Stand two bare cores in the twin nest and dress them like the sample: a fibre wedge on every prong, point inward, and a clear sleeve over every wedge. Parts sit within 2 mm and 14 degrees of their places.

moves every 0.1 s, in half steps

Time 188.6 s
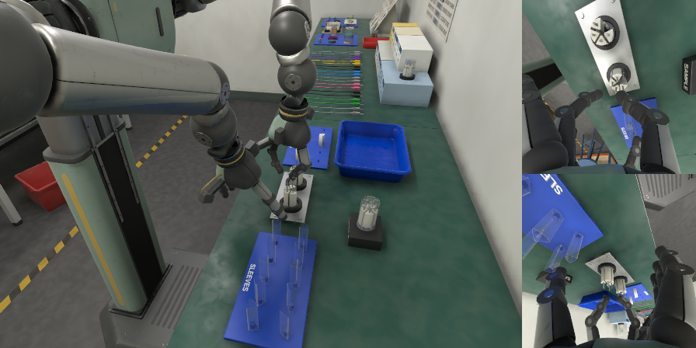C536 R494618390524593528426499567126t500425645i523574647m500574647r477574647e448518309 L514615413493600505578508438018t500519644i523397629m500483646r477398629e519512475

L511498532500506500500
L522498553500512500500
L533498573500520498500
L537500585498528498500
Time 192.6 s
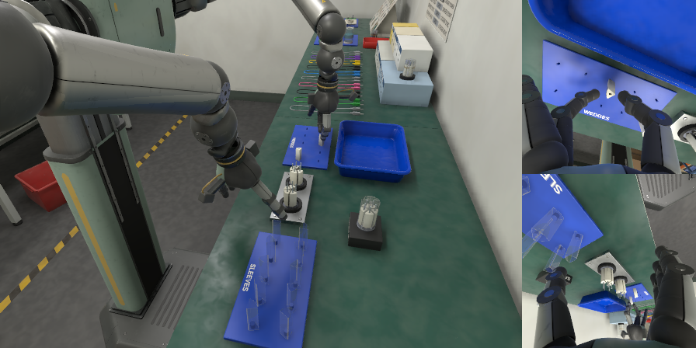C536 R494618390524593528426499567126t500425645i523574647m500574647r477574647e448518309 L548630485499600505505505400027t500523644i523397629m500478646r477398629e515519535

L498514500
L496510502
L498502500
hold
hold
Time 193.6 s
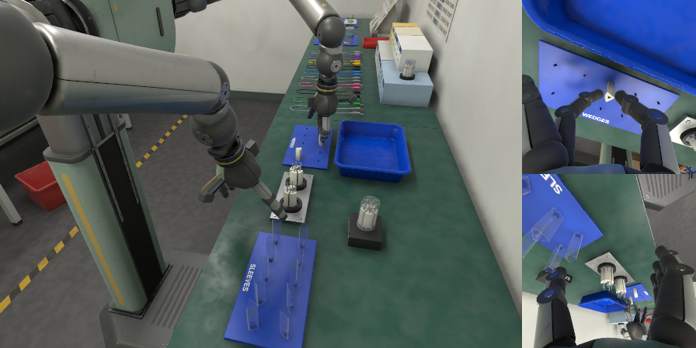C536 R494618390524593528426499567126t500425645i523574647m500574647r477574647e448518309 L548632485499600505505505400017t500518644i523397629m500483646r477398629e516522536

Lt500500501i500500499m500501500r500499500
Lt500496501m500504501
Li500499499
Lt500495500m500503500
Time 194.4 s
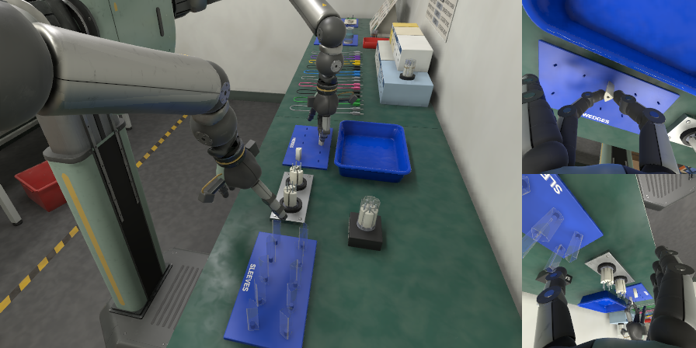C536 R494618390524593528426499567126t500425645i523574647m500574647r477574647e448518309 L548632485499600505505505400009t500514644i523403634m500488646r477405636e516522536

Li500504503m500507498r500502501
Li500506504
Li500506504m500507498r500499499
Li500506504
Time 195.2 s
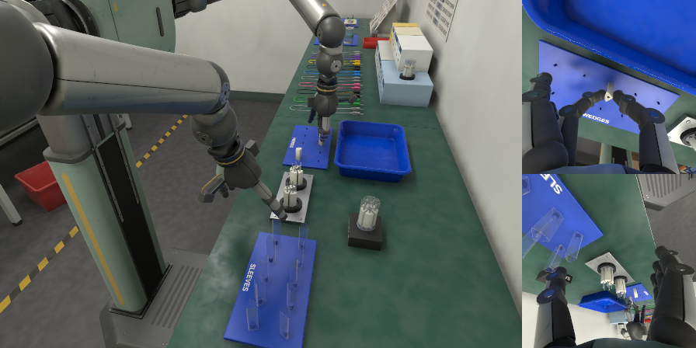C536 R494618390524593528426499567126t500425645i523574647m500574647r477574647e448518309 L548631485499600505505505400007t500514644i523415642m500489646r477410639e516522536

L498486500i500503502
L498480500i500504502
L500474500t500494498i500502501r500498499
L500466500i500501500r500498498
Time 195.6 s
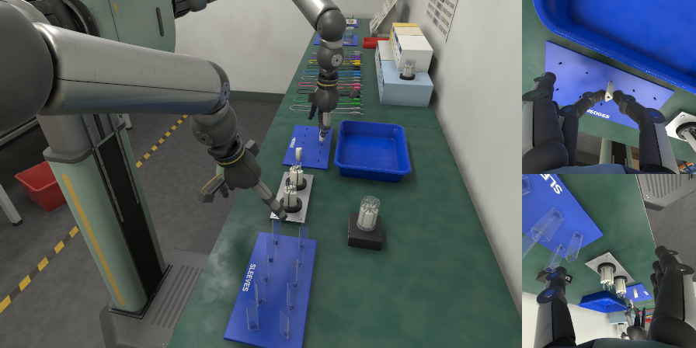C536 R494618390524593528426499567126t500425645i523574647m500574647r477574647e448518309 L548627485499600505505505400007t500514644i523418644m500489646r477412641e515520536

L498460498500502500500i500502501
L494452490502508500500m500508497r500499499
L487444474502516500500i500503501r500505503
L480444457502526500500r500507504
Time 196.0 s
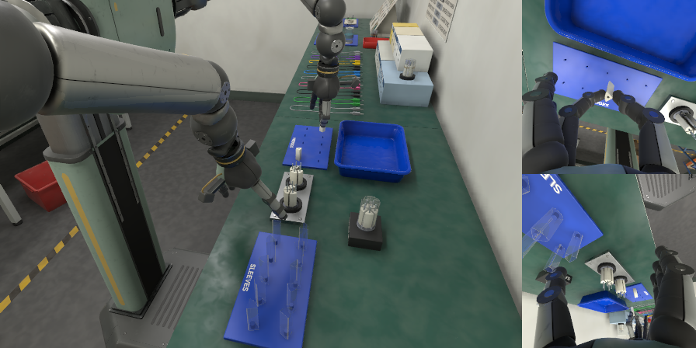C536 R494617390524593528426499567126t500425645i523574647m500574647r477574647e448518309 L546616481500600505496505400006t500513644i523421645m500489646r477413641e514515536

L476450443502532500500
L474468441500536498500
L476486447500536498500i500501500r500503501
L476496453502536500500
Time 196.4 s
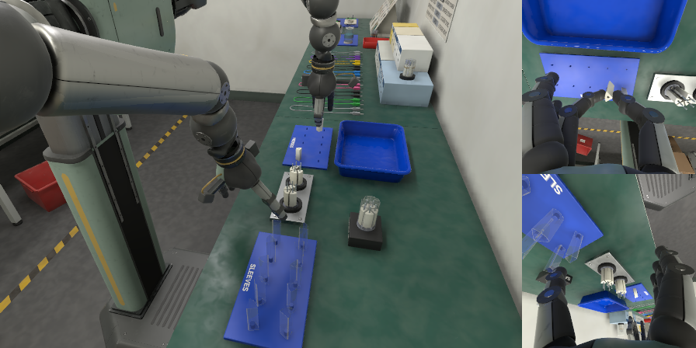C536 R494618390524593528426499567126t500425645i523574647m500574647r477574647e448518309 L542610468503600506470506405006t500513644i523422645m500489646r477419644e516510529

L476496455502536500500
L474496453500536500500r500503501
L474496453500536498500
L474498451500536498500
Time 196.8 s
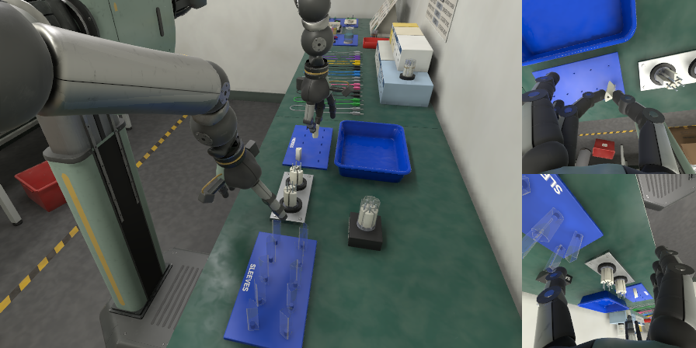C536 R494618390524593528426499567126t500425645i523574647m500574647r477574647e448518309 L537610457505600506445508417006t500513644i523423645m500489646r477422645e518508520

L472498447500536500500
L472500449500536500500
L474500453502536498500
L474500455502536498500e502490450
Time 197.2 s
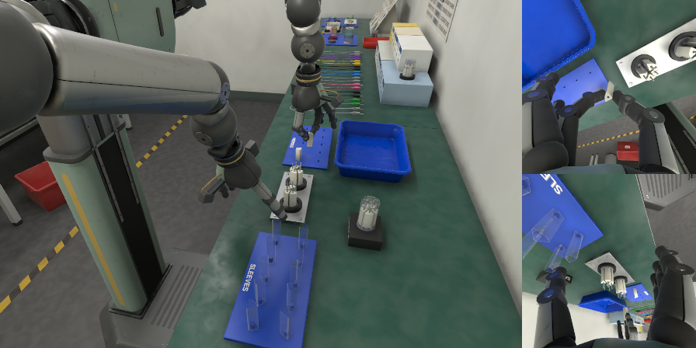C536 R494618390524593528426499567126t500425645i523574647m500574647r477574647e448518309 L532610447507600505426509433006t500513644i523423645m500489646r477422645e520507510

L474498455500534498500
L474496455500534498500
L476496455500534500500
L481502463500526500500
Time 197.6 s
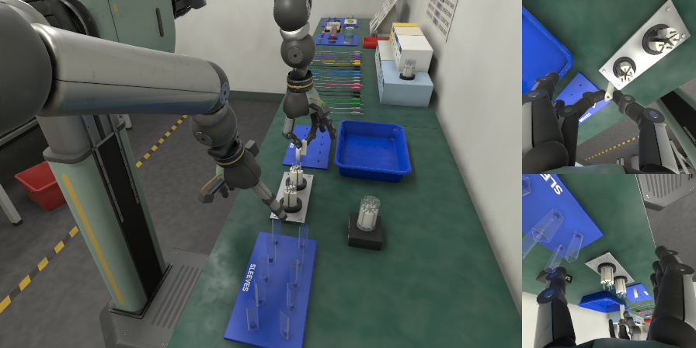C536 R494617390524593528426499567126t500425645i523574647m500574647r477574647e448518309 L526610436509600504411510455006t500513644i523423645m500489646r477422645e520505500

L485508475500516500500
L489510484500508500500
L494508490500504500500
L496504496
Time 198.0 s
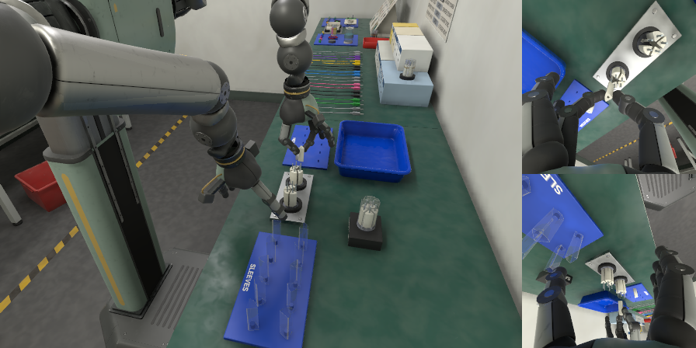C536 R494618390524593528426499567126t500425645i523574647m500574647r477574647e448518309 L524612432509600504408510462006t500513644i523423645m500489646r477422645e520506495

hold
hold
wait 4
L498500504
hold
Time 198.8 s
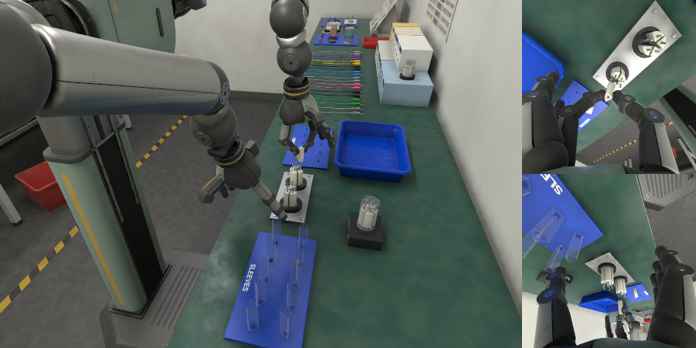C536 R494618390524593528426499567126t500425645i523574647m500574647r477574647e448518309 L524612432509600504408510462006t500513644i523423645m500489646r477422645e520507495

hold
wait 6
L500500502498500498500
L500502504
L500504504
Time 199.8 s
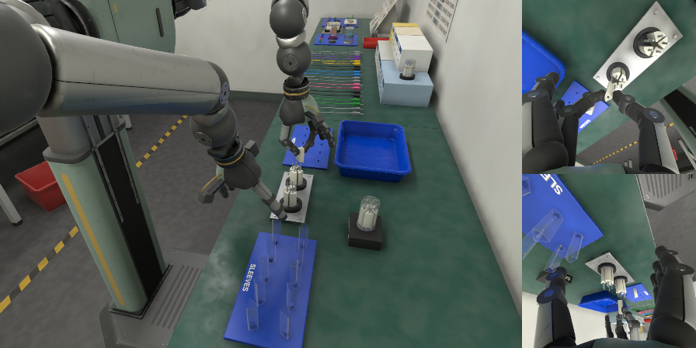C536 R494618390524593528426499567126t500425645i523574647m500574647r477574647e448518309 L524613432510599503408510462006t500513644i523423645m500489646r477422645e520507495

L498504504498502500500
L498502502
hold
hold
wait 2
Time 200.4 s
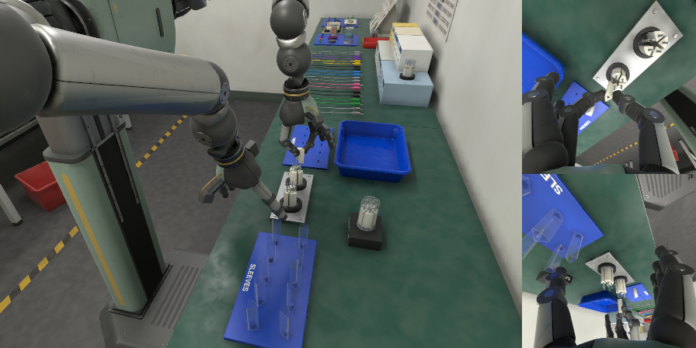C536 R494618390524593528426499567126t500425645i523574647m500574647r477574647e448518309 L524613432510599502408510463006t500513644i523423645m500489646r477422645e521507496

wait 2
L498500502498498500500
L498504500498496500500
L498504502
L500504502
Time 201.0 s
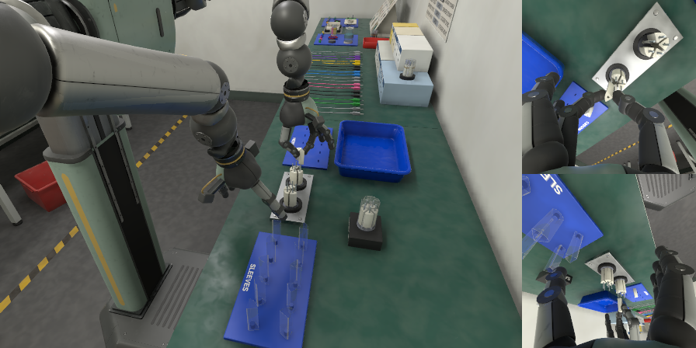C536 R494618390524593528426499567126t500425645i523574647m500574647r477574647e448518309 L524614432510600501408510461006t500513644i523423645m500489646r477422645e521508496

L500504504
L498504504
hold
hold
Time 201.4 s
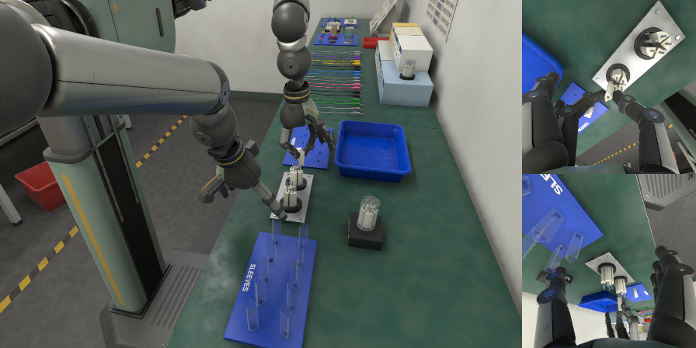C536 R494618390524593528426499567126t500425645i523574647m500574647r477574647e448518309 L525615432510600501408510461006t500513644i523423645m500489646r477422645e521509496

hold
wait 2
L498504502
L498508500
L498508500
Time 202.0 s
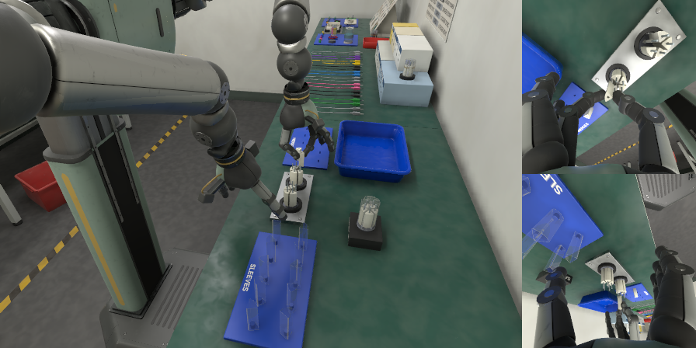C536 R494618390524593528426499567126t500425645i523574647m500574647r477574647e448518309 L524616432510600501408509461006t500513644i523423645m500489646r477422645e521509496

L498508502
L498508502
L498506502
L498506504
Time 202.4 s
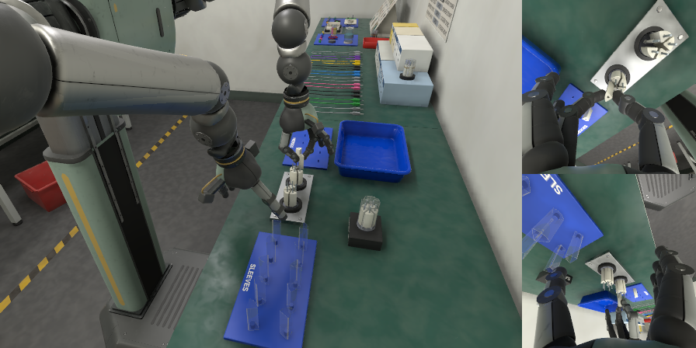C536 R494618390524593528426499567126t500425645i523574647m500574647r477574647e448518309 L524618432510600501408509461006t500513644i523423645m500489646r477422645e522511496

L498506504
hold
hold
hold
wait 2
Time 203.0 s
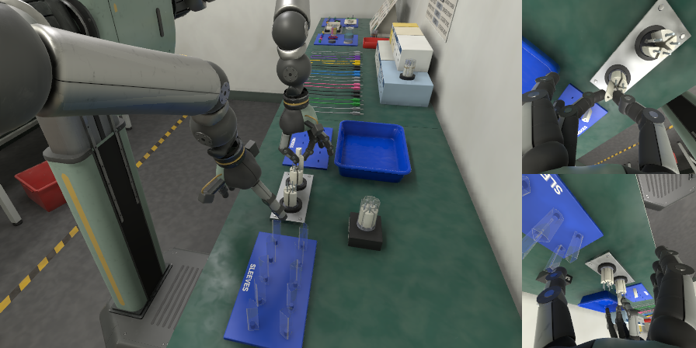C536 R494618390524593528426499567126t500425645i523574647m500574647r477574647e448518309 L524619432510600501408510461006t500513644i523423645m500489646r477422645e522511496

L498498500
hold
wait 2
Lt500497499m500504498
Lt500501500m500501500
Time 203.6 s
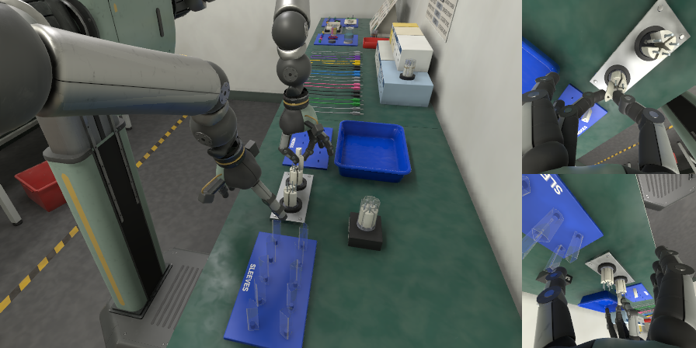C536 R494618390524593528426499567126t500425645i523574647m500574647r477574647e448518309 L524619432510600501408510461007t500513644i523423645m500489646r477422645e522511495

Lm500499500
Lt500501500
Lt500501500m500499500
Lt500501500i500498499m500498500r500498499
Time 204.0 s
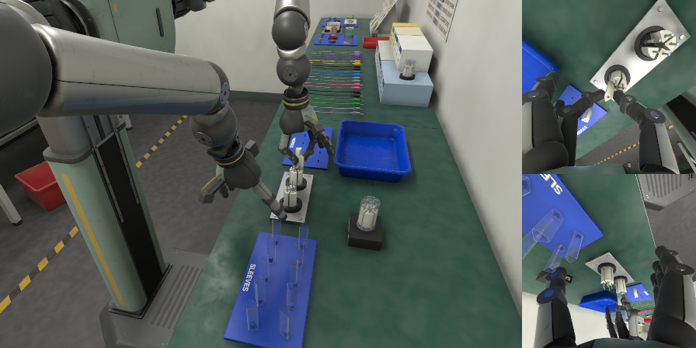C536 R494618390524593528426499567126t500425645i523574647m500574647r477574647e448518309 L524619432510600501408509461010t500515645i523423645m500487646r477422645e522511495

Lt500504500i500497499m500496500r500497499
Lt500503500m500497500
Li500487493m500497500r500488494
Li500484490r500485491
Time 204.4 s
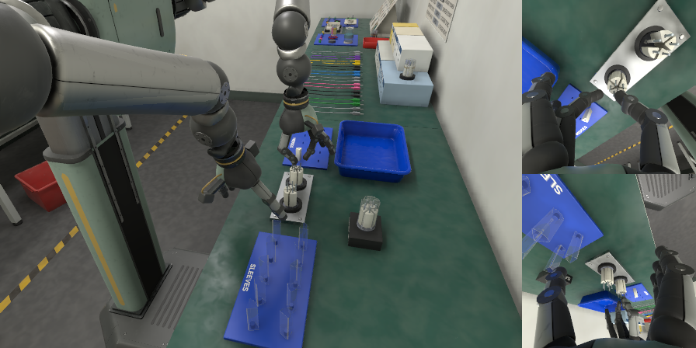C536 R494618390524593528426499567126t500425645i523574647m500574647r477574647e448518309 L524619432510600501408510461016t500518645i523415641m500484646r477415642e522511495

Lt500501500i500484490
Li500491494r500490493
Li500495497
hold
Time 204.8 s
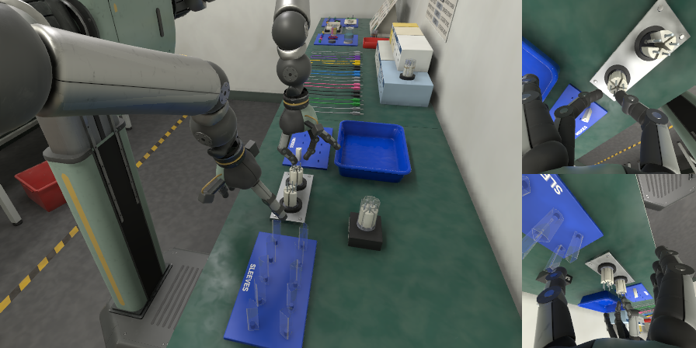C536 R494618390524593528426499567126t500425645i523574647m500574647r477574647e448518309 L524619432510600501408509461017t500518645i523401633m500483646r477402633e522511495

hold
L500492502
L500486502i500499499
L500480500i500498498r500499499
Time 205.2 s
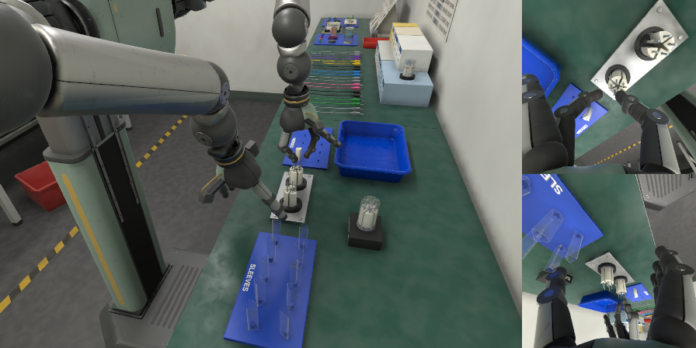C536 R494618390524593528426499567126t500425645i523574647m500574647r477574647e448518309 L524617432510600501408509461018t500518645i523401633m500483646r477402633e521510496

L500480500i500497497r500497498
L498486500r500497497
Lr500497497
L498498502r500497498
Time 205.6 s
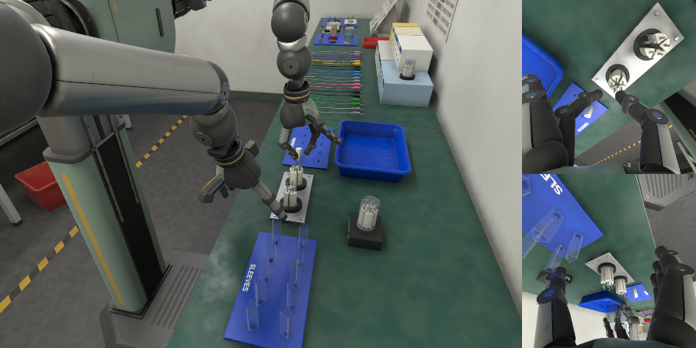C536 R494618390524593528426499567126t500425645i523574647m500574647r477574647e448518309 L525615432510600501408510461018t500518645i523402633m500483646r477401633e521509496

hold
hold
L500500514500492500500t500504500m500496500
L503500528500484500500
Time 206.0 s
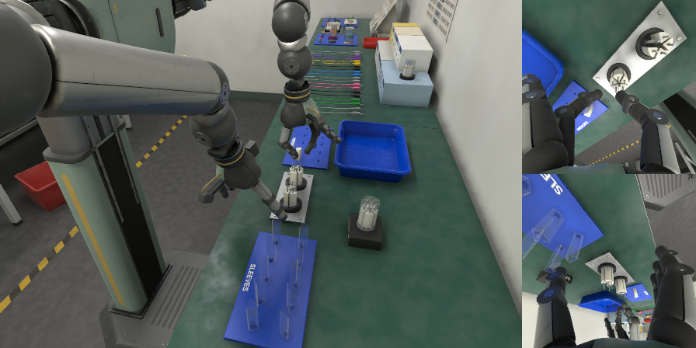C536 R494618390524593528426499567126t500425645i523574647m500574647r477574647e448518309 L525615433510600502409510459019t500519645i523402633m500482646r477397629e521509497

L501500536498476500500
L501500538498470500500
L501498532498466502500
L499498526498466502500t500501500e499500518
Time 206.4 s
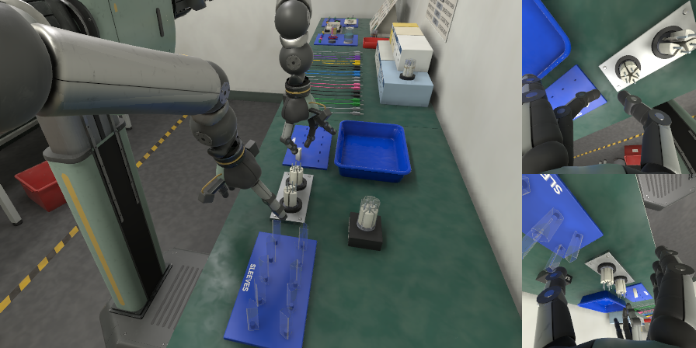C536 R494618390524593528426499567126t500425645i523574647m500574647r477574647e448518308 L526615440509600502420508441025t500522645i523402633m500479646r477397629e521510504

L499500522500464502500
L497500522500464502500
L499500522498466502500
L501500522498468502500
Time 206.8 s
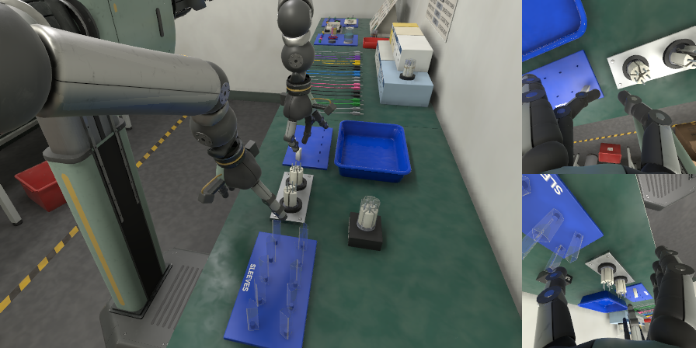C536 R494618390524593528426499567126t500425645i523574647m500574647r477574647e448518308 L526615445506600504441506419026t500523645i523402633m500479646r477397629e521511508

L501500520498466502500
L501500520498466500500
L499498520500466500500
L499498520500466502500
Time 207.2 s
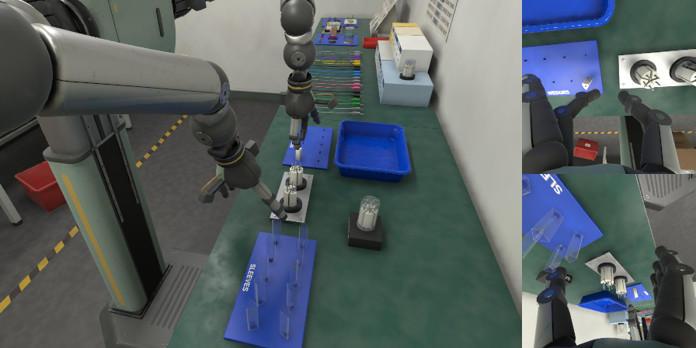C536 R494618390524593528426499567126t500425645i523574647m500574647r477574647e448518308 L526615450504600504463505407026t500523645i523402633m500479646r477397629e521512512

L499500520498466502500
L501500522498466502500
L501498522498466502500
L501498522500468500500
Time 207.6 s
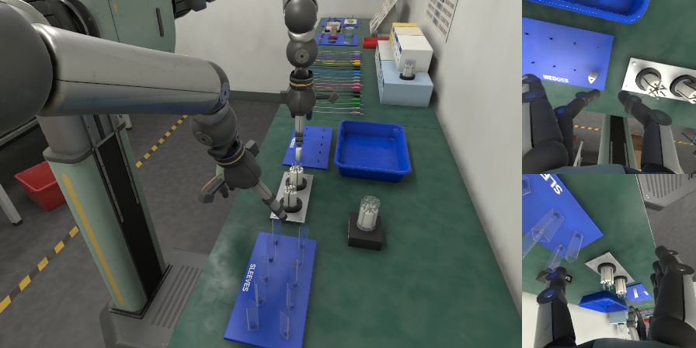C536 R494618390524593528426499567126t500425645i523574647m500574647r477574647e448518308 L526616455501600504489504401026t500523645i523402633m500479646r477397629e520514518

L501506526500470500500
L501514528498476502500
L501526532498480502500
L501534532500484500500
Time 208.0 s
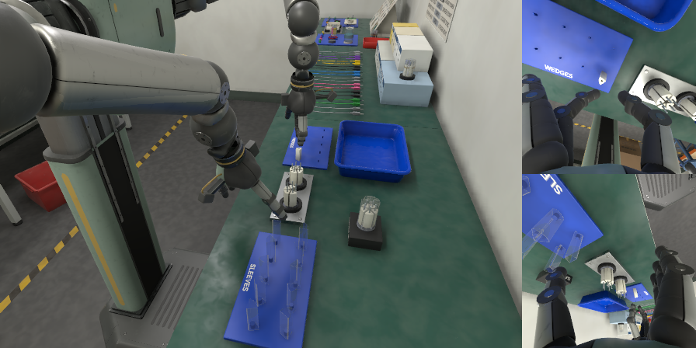C536 R494618390524593528426499567126t500425645i523574647m500574647r477574647e448518308 L527619460500600503505503400026t500523645i523402633m500479646r477397629e519517524

L501532528500490500500e499514514
L501520520500494500500
L498510510
hold
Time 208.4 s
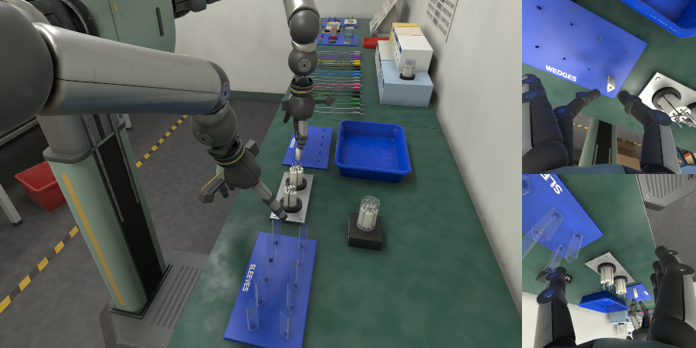C536 R494618390524593528426499567126t500425645i523574647m500574647r477574647e448518309 L527624464500600503511503401026t500523645i523402633m500479646r477397629e519519526

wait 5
L498498500
hold
hold
L498498500
hold
hold
hold
hold
L500512502500498500500
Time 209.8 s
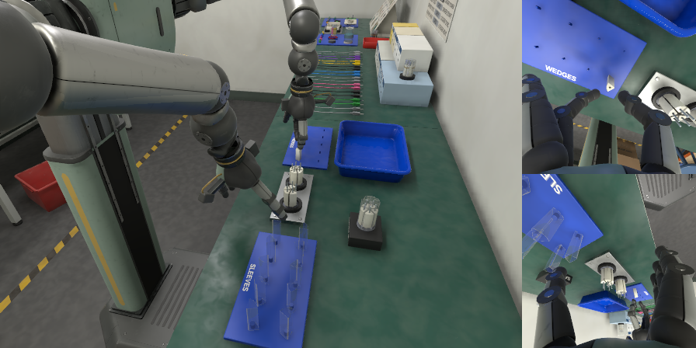C536 R494618390524593528426499567126t500425645i523574647m500574647r477574647e448518309 L527624464500600503511503401026t500523645i523402633m500479646r477397629e519519526

L500524502
L500524502
L500518500
L498518500
